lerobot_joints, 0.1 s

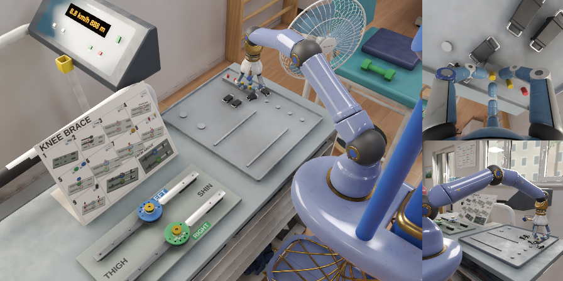R joints 17 58 -8 57 7 66 -24, 633 -218 31, -1 0 -100, 100 0 -1, 24, tips 0 -20 133, 17 10 132, -17 10 133. Torso joints 539. Base. Camera -129 949 1138, 44 -53 -72, -76 -65 1
{"j1.pos": 17.3, "j2.pos": 58.3, "j3.pos": -7.5, "j4.pos": 56.8, "j5.pos": 7.0, "j6.pos": 65.5, "j7.pos": -24.3, "grip.pos": 17, "thumb_x.pos": 0.0, "thumb_y.pos": -20.2, "thumb_z.pos": 132.6, "index_x.pos": 17.2, "index_y.pos": 10.2, "index_z.pos": 132.3, "middle_x.pos": -17.4, "middle_y.pos": 10.3, "middle_z.pos": 132.8, "t1.pos": 538.9, "forward.pos": 0.0, "left.pos": 0.0, "turn_left.pos": 0.0}

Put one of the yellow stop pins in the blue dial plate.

{"j1.pos": 17.3, "j2.pos": 58.6, "j3.pos": -7.5, "j4.pos": 57.0, "j5.pos": 7.0, "j6.pos": 65.0, "j7.pos": -24.3, "grip.pos": 17, "thumb_x.pos": 0.0, "thumb_y.pos": -20.2, "thumb_z.pos": 132.7, "index_x.pos": 17.1, "index_y.pos": 10.3, "index_z.pos": 132.3, "middle_x.pos": -17.5, "middle_y.pos": 9.9, "middle_z.pos": 133.0, "t1.pos": 538.9, "forward.pos": 0.0, "left.pos": -0.3, "turn_left.pos": 0.0}
